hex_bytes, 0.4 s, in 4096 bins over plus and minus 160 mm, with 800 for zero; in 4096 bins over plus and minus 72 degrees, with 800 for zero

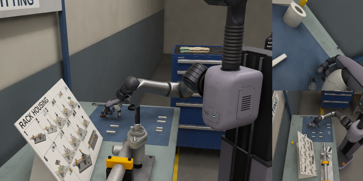R -122 566 1277, 0 100 0, -98 0 18, 14, tips 14 21 91, 14 58 92, 5 36 62, -8 34 55. Base. Camera 572, 0 31 95, 100 1 0

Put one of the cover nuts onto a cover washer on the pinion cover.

8027F885A800800800D2C800800800800800800800800800800800800800800800
